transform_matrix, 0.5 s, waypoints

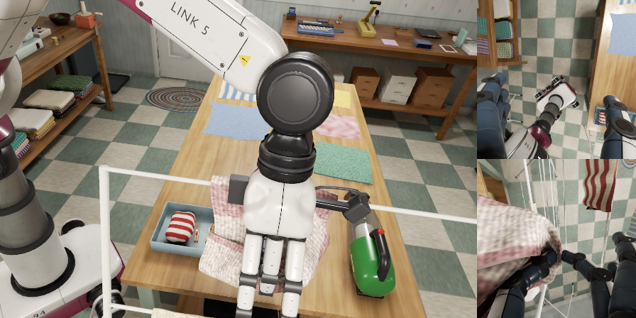R 300 -735 441, -18 -18 -97, -68 -69 25, 3, tips 0 -8 144, 23 80 144, 0 12 147, -23 80 144. L 497 207 711, -4 27 -96, 68 -70 -23, 126, tips 0 76 145, 23 -74 147, 0 -74 147, -23 -74 147. Camera 109 -888 813, 51 60 -62, 79 -60 7
right matrix: 0.710 -0.681 -0.179 0.300 -0.704 -0.687 -0.181 -0.735 0.000 0.255 -0.967 0.441; gripper: 0.003; thumb: 0.000 -0.008 0.144; index: 0.023 0.080 0.144; middle: 0.000 0.012 0.147; ring: -0.023 0.080 0.144
left matrix: 0.733 0.678 -0.041 0.497 0.662 -0.699 0.271 0.207 0.155 -0.226 -0.962 0.711; gripper: 0.126; thumb: 0.000 0.076 0.145; index: 0.023 -0.074 0.147; middle: 0.000 -0.074 0.147; ring: -0.023 -0.074 0.147

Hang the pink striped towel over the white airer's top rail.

right matrix: 0.716 -0.676 -0.178 0.299 -0.699 -0.690 -0.188 -0.736 0.004 0.259 -0.966 0.445; gripper: 0.126; thumb: 0.000 -0.076 0.145; index: 0.023 0.101 0.131; middle: 0.000 0.075 0.146; ring: -0.023 0.102 0.130
left matrix: 0.734 0.678 -0.041 0.497 0.662 -0.699 0.271 0.207 0.155 -0.226 -0.962 0.711
